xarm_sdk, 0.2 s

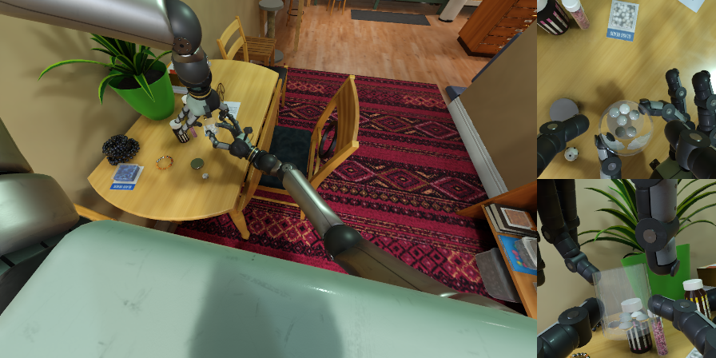R 557 309 141, 27 91 30, 96 -23 -15, 34, tips 0 -27 144, 23 77 145, 0 25 146, -23 78 145. L 559 316 181, 28 20 -94, 58 -82 -1, 60, tips 0 40 145, 23 -100 131, 0 -38 147, -23 -103 129. Camera 121 16 606, 50 11 -86, 21 -98 0
right.set_servo_cartesian([556.9, 308.7, 141.4, -26.6, -70.3, -78.4])
right.set_gripper_position(227)
right.move_thumb(0.0, -26.7, 144.3)
right.move_index(23.0, 77.4, 144.6)
right.move_middle(0.0, 24.7, 146.1)
right.move_ring(-23.0, 77.6, 144.8)
left.set_servo_cartesian([558.5, 316.4, 180.6, -179.7, -20.0, 35.1])
left.set_gripper_position(403)
left.move_thumb(0.0, 39.8, 144.8)
left.move_index(23.0, -100.4, 131.1)
left.move_middle(0.0, -37.6, 146.6)
left.move_ring(-23.0, -102.5, 129.3)

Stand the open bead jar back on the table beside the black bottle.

right.set_servo_cartesian([557.2, 308.7, 141.4, -26.6, -70.3, -78.4])
right.set_gripper_position(126)
right.move_thumb(0.0, 3.5, 131.2)
right.move_index(23.0, 77.5, 144.5)
right.move_middle(0.0, -24.2, 115.5)
right.move_ring(-23.0, 78.0, 144.5)
left.set_servo_cartesian([558.8, 316.1, 173.8, -179.9, -20.0, 35.1])
left.move_thumb(0.0, 40.1, 144.8)
left.move_index(23.0, -103.8, 127.8)
left.move_middle(0.0, -37.9, 146.7)
left.move_ring(-23.0, -102.1, 129.8)
